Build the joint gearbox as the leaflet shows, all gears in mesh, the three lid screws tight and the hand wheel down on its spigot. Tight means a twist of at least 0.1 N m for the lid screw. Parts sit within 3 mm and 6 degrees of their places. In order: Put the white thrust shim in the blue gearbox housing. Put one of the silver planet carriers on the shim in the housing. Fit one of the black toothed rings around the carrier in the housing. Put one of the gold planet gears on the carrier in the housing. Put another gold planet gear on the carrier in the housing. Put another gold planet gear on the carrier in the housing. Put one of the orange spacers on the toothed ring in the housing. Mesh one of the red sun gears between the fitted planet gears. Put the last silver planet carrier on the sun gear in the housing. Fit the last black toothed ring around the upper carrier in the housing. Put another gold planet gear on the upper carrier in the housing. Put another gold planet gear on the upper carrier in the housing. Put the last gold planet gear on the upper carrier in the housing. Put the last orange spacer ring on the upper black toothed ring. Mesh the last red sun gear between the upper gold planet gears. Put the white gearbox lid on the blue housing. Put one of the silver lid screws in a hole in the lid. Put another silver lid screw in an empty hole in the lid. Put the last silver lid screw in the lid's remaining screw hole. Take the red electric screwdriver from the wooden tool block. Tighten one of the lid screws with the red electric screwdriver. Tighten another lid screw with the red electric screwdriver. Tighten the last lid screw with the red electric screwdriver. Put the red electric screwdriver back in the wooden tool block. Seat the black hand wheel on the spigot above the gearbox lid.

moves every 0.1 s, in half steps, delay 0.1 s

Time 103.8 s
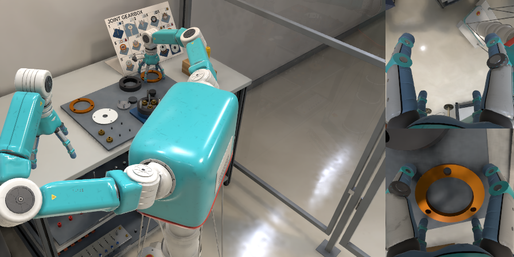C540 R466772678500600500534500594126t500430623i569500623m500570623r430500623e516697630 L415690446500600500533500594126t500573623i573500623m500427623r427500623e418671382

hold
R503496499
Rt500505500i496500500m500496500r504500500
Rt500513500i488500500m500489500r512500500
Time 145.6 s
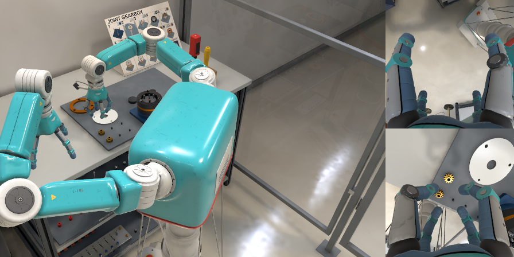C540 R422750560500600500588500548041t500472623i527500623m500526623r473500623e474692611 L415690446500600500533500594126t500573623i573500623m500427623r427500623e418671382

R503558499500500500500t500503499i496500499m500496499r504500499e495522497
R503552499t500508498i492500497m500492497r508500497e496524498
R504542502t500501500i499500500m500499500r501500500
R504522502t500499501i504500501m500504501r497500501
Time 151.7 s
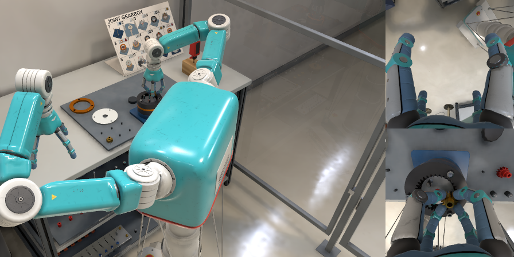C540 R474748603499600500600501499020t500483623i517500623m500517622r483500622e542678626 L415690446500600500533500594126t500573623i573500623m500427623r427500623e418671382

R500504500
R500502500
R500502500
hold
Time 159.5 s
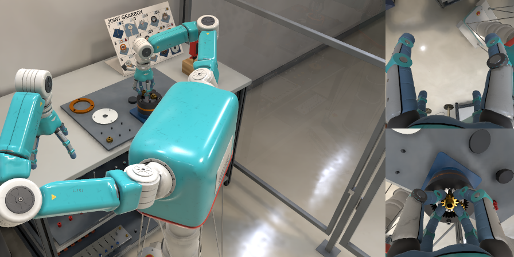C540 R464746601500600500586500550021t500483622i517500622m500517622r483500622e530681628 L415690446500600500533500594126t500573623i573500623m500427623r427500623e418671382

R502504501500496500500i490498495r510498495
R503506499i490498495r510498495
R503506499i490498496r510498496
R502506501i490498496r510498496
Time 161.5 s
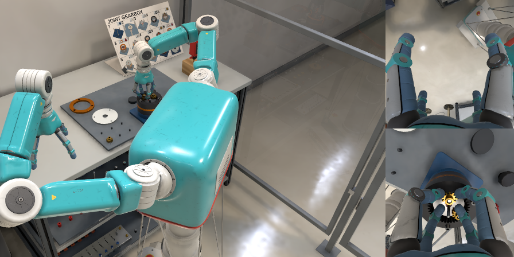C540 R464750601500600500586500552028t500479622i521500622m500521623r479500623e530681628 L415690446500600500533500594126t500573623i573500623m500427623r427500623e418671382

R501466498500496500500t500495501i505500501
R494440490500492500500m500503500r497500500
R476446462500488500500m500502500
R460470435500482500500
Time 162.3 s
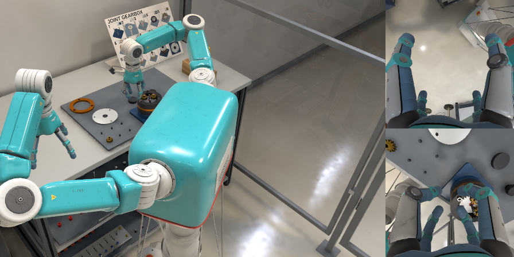C540 R452740581500600500574500567038t500474623i525500623m500525623r475500623e505682626 L415690446500600500533500594126t500573623i573500623m500427623r427500623e418671382

R448494413499480502500
R447492411499480502500e402500456
R448494413500482500500e407498449
R449500421500482500500e417504447
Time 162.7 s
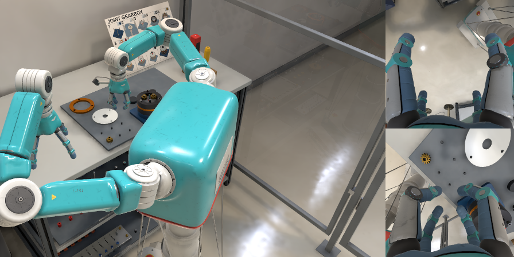C540 R440739562500600500563500578038t500474623i525500623m500525623r475500623e483683616 L415690446500600500533500594126t500573623i573500623m500427623r427500623e418671382

R461522437500482500500
R476544458499484502500
R492558481499490502500
R501562494
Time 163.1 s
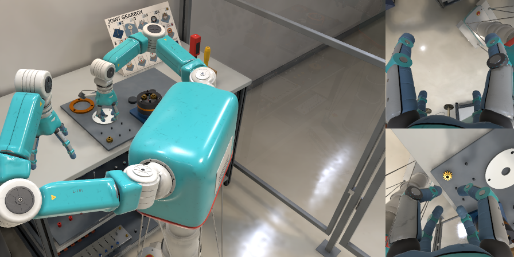C540 R432747550500600500553500585038t500474623i525500623m500525623r475500623e473688609 L415690446500600500533500594126t500573623i573500623m500427623r427500623e418671382

R501562498
R501560498
R503554499
R504542500
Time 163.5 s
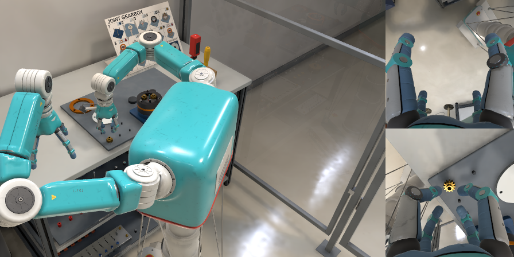C540 R432761549500600500552500585038t500474623i525500623m500525623r475500623e471696609 L415690446500600500533500594126t500573623i573500623m500427623r427500623e418671382

R504522502
hold
hold
hold
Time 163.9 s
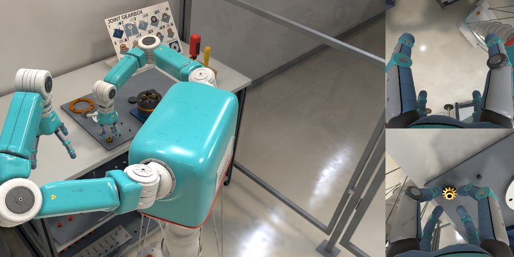C540 R433766549500600500552500585038t500474623i525500623m500525623r475500623e471698609 L415690446500600500533500594126t500573623i573500623m500427623r427500623e418671382

R501510498
R501524498500502500500
R503526499
R502518501
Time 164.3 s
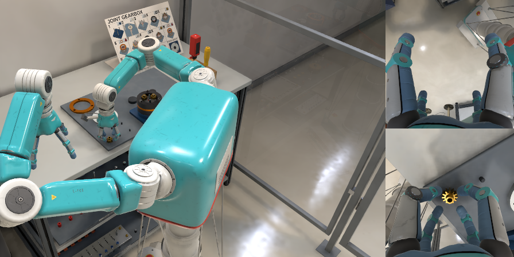C540 R433770549500600500553500585038t500474623i525500623m500525623r475500623e471701609 L415690446500600500533500594126t500573623i573500623m500427623r427500623e418671382

hold
R501500498
Rt500504500i496500500m500496500r503500500
Rt500511500i489500500m500489500r511500500
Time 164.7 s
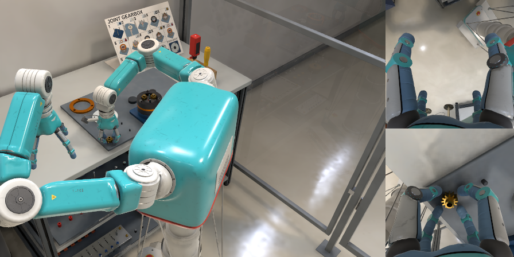C540 R433772549500600500553500585037t500475623i525500623m500525623r475500623e471702609 L415690446500600500533500594126t500573623i573500623m500427623r427500623e418671382

Rt500503499i496500499m500496499r504500499
Rt500502500i498500500m500498500r502500500
Rt500504500i495500500m500495500r505500500
Rt500504501i496500501m500496501r503500501
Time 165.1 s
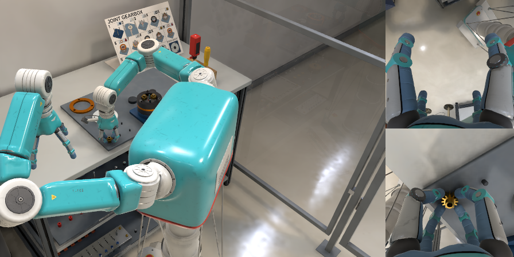C540 R433772549500600500553500585025t500481623i519500623m500519623r480500623e471702609 L415690446500600500533500594126t500573623i573500623m500427623r427500623e418671382

Rt500505500i495500500m500495500r504500500
Rt500502498i496500498m500496498r503500498
Rt500506496i491500495m500491495r509500495
Rt500509494i487500492m500486492r513500493
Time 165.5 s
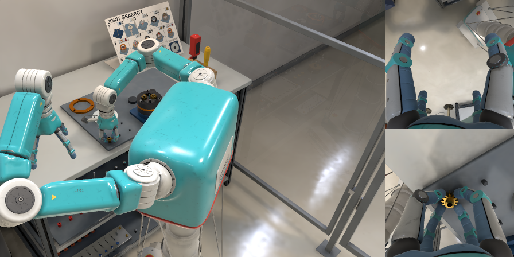C540 R433772549500600500553500585022t500482623i518500623m500518623r482500623e471702609 L415690446500600500533500594126t500573623i573500623m500427623r427500623e418671382

R502490501t500509496i487500493
R502462501m500487494
R500432500m500488494
R500416500
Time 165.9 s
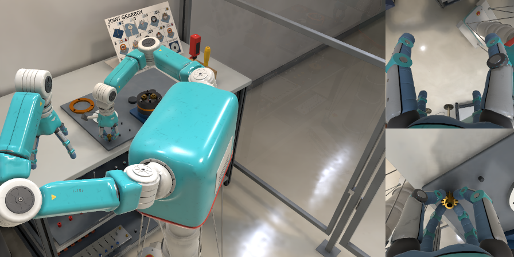C540 R433764550500600500553500585021t500483623i517500622m500517623r483500622e472698609 L415690446500600500533500594126t500573623i573500623m500427623r427500623e418671382

R501412498e506444501
R502408496
R505410503
R524428525500498500500
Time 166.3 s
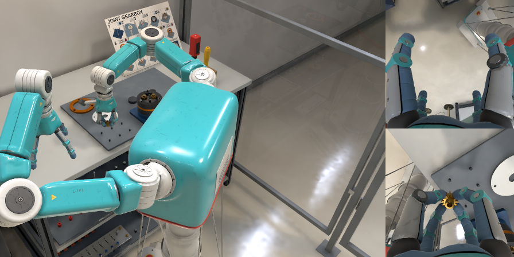C540 R433745550500600500553500585021t500483623i517500622m500517623r483500622e473686610 L415690446500600500533500594126t500573623i573500623m500427623r427500623e418671382

R547450551500496500500
R564472570
R573488579499498497500
R574496582501496498500
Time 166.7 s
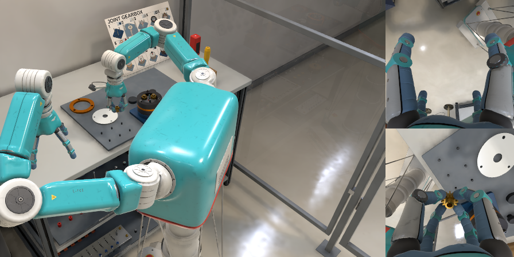C540 R445739564500600500551500586021t500483623i517500622m500517623r483500622e491683620 L415690446500600500533500594126t500573623i573500623m500427623r427500623e418671382

R574498582500496500500
R574496582500496500500
R572496583
R570498577501496498500
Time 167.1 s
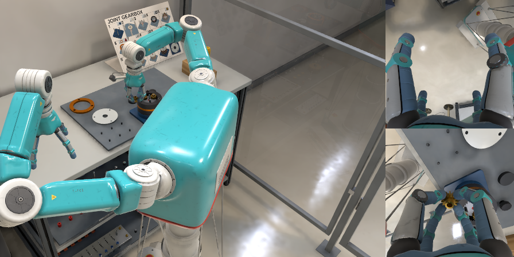C540 R461739582500600500549500587021t500483623i517500622m500517623r483500622e518681628 L415690446500600500533500594126t500573623i573500623m500427623r427500623e418671382

R563504568
R545518546500498500500
R524528525500498500500
R509522509
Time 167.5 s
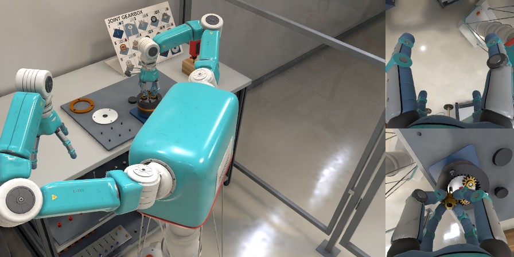C540 R471743593500600500547500588021t500483623i517500622m500517623r483500622e535679627 L415690446500600500533500594126t500573623i573500623m500427623r427500623e418671382

R502512501
R501508498
R503506499
hold
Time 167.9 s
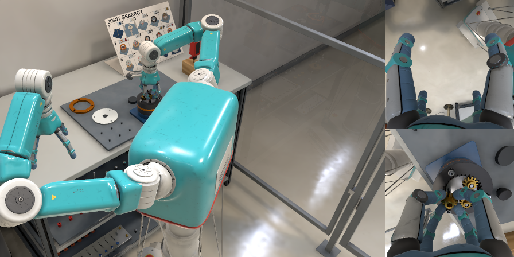C540 R472746593500600500546500589021t500483623i517500622m500517623r483500622e535680627 L415690446500600500533500594126t500573623i573500623m500427623r427500623e418671382

hold
hold
R498498499
R496502498498502499500
R498506499496502498500
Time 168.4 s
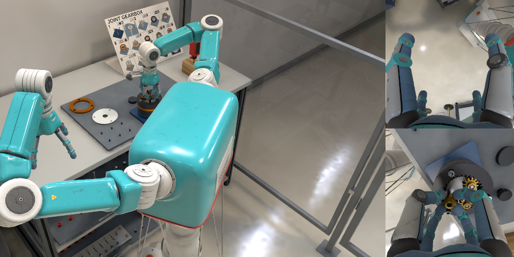C540 R471747593501600499547500588021t500483623i517500622m500517623r483500622e534681628 L415690446500600500533500594126t500573623i573500623m500427623r427500623e418671382

R500506500
R501506498
R501506498t500509496i488499495r511499495
R500506500
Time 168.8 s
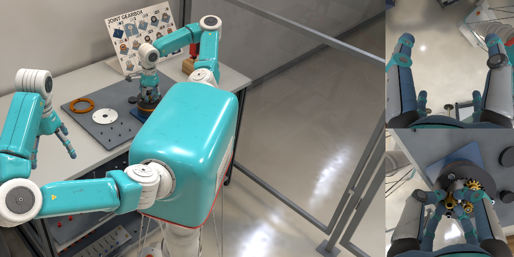C540 R471749593501600498547501588020t500483623i517500622m500517623r483500622e533681628 L415690446500600500533500594126t500573623i573500623m500427623r427500623e418671382

R501502498
R501500498
hold
hold
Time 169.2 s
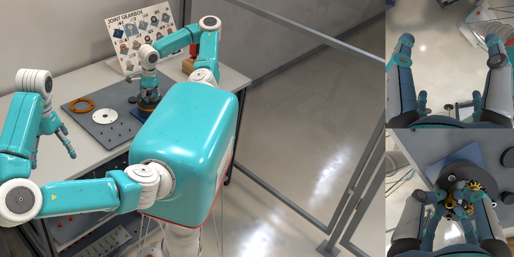C540 R471750593501600498547501588020t500483623i517500623m500517623r483500622e533682628 L415690446500600500533500594126t500573623i573500623m500427623r427500623e418671382

Ri488499494r511499495
hold
Rt500504498i494499497m500494497r506499498
Rt500499500i500500501m500499500r501500500
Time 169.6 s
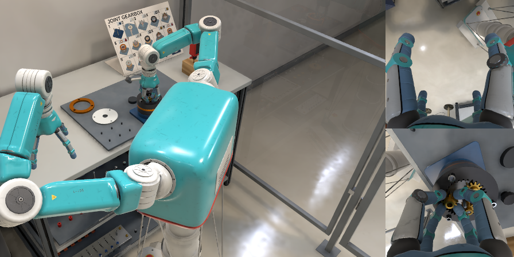C540 R471750593501600498547501588021t500483623i517500623m500517623r483500622e533682628 L415690446500600500533500594126t500573623i573500623m500427623r427500623e418671382

Rt500498500i501500500m500501500r499500500
Rt500497500i503500500m500502500r497500500
Rt500496500i504500500m500504500r496500500
Rt500496500i505500500m500505500r496500500
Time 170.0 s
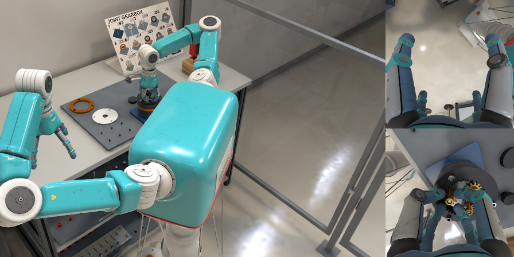C540 R471750593501600498547501588026t500480623i520500623m500519623r480500623e533682628 L415690446500600500533500594126t500573623i573500623m500427623r427500623e418671382

Rt500497500i504500500r496500500
hold
R500480500t500492500i508500500m500508500r491500500
R496450503t500484500i516500500m500516500r484500500
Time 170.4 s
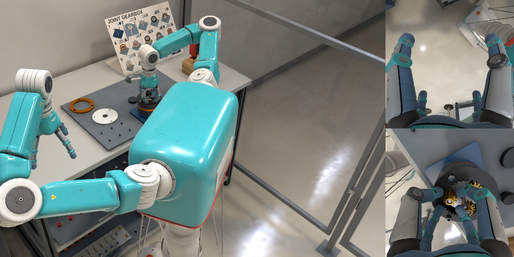C540 R471748593501600498547501588035t500475623i524500623m500524623r476500623e533681628 L415690446500600500533500594126t500573623i573500623m500427623r427500623e418671382

R472442507500498500500t500477500i523500500m500523500r477500500e481484498
R434460513500496500500t500474500i527500500m500527500r473500500
R408480516502494501500t500473500i528500500m500529500r472500500
R401494517t500478500i526500499m500526500r474500500
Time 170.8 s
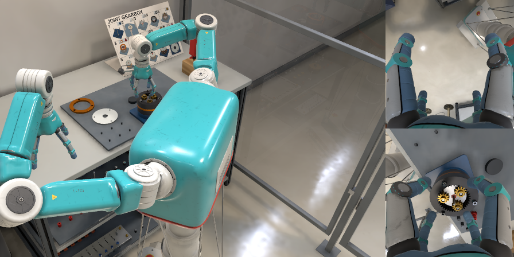C540 R458740595501600499545501589093t500446624i552500624m500552624r447500623e523681628 L415690446500600500533500594126t500573623i573500623m500427623r427500623e418671382

R401496517500496500500i517500499
R402494516502494501500t500492499
R403494514t500497500e414512481
R402496516502496501500t500498500e416510476
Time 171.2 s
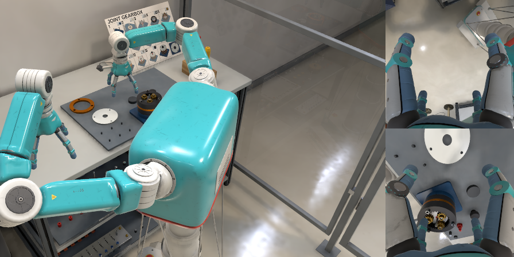C540 R436740599501600499542500591125t500431623i569500623m500569623r430500623e503685626 L415690446500600500533500594126t500573623i573500623m500427623r427500623e418671382

R403496518501496503500e422510472
R405496519501496503500
R403494518502496501500
R402494516502496501500
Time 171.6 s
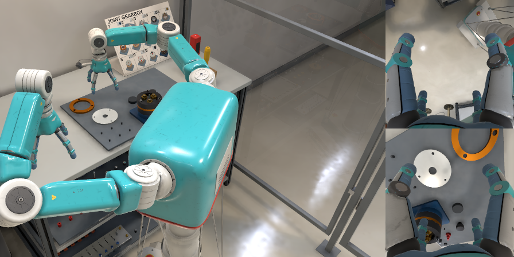C540 R414739603501600499539500592126t500430623i569500623m500570623r430500623e484688618 L415690446500600500533500594126t500573623i573500623m500427623r427500623e418671382

R406498515501496503500
R413502516501496503500
R426512516501496503500
R454536509501496503500
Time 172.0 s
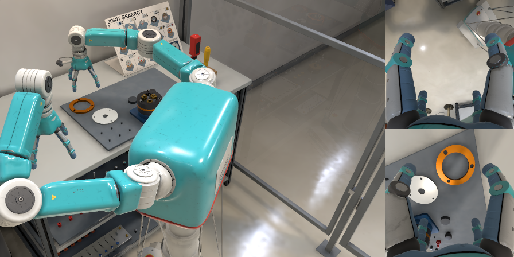C540 R394741606501600499536501593126t500430623i569500623m500570623r430500623e466691603 L415690446500600500533500594126t500573623i573500623m500427623r427500623e418671382

R479558503
R495564502
R500564500502500501500
R501564498
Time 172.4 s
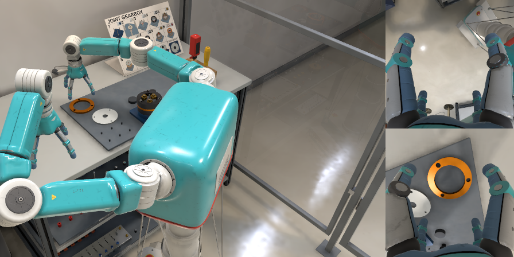C540 R391755607500600500535500594126t500430623i569500623m500570623r430500623e463699600 L415690446500600500533500594126t500573623i573500623m500427623r427500623e418671382

R503560499
R504550500
R503538499
R503518499
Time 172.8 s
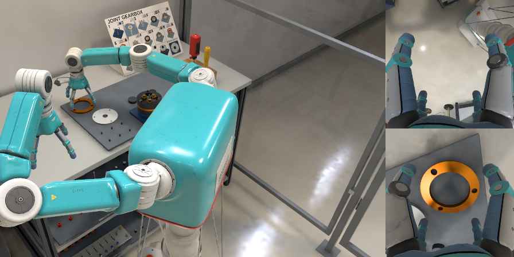C540 R392767607501600500535500594126t500430623i569500623m500570623r430500623e463705600 L415690446500600500533500594126t500573623i573500623m500427623r427500623e418671382

hold
hold
hold
hold
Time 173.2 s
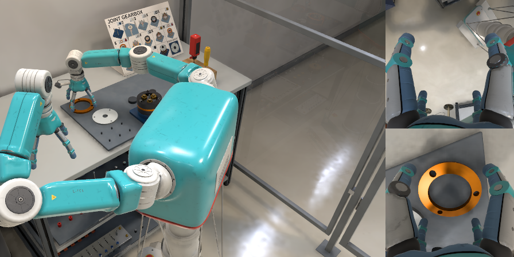C540 R392768607500600500535500594126t500430623i569500623m500570623r430500623e463705600 L415690446500600500533500594126t500573623i573500623m500427623r427500623e418671382

R500508500
R500518500
R500518500
R500512500
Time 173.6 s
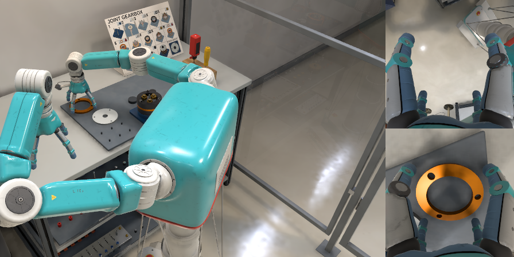C540 R391772607501600500535500594126t500430623i569500623m500570623r430500623e463707599 L415690446500600500533500594126t500573623i573500623m500427623r427500623e418671382

hold
hold
R502496501t500505500i496500500m500496500r504500500
Rt500513500i488500500m500488500r512500500
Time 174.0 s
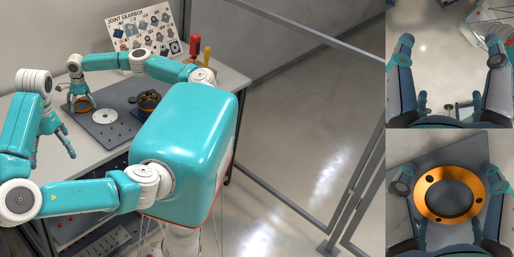C540 R391773607500600500535500594124t500431623i568500623m500569623r431500623e462708598 L415690446500600500533500594126t500573623i573500623m500427623r427500623e418671382

Rr512500500
Rt500502501i498500501m500498501r502500501
Rt500502501i495500502m500495502r506500502
Rt500507502i488500503m500487503r513500503
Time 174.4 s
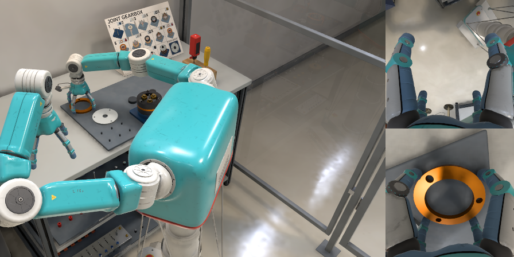C540 R391773607500600500535500594110t500438624i561500624m500562624r438500624e462708599 L415690446500600500533500594126t500573623i573500623m500427623r427500623e418671382

Rt500509501i484500502m500485502r516500502
R501498498
R501492498i486500501
R501466498
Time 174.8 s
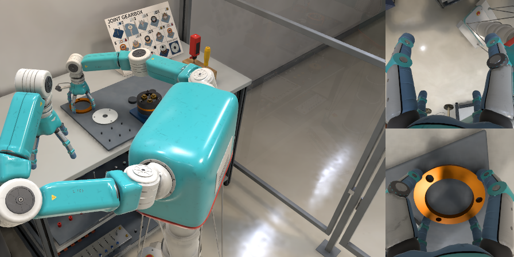C540 R391772607500600500535500594107t500440624i559500625m500560625r439500624e462708599 L415690446500600500533500594126t500573623i573500623m500427623r427500623e418671382

R500432500
R501412498
R502410501
R501412503
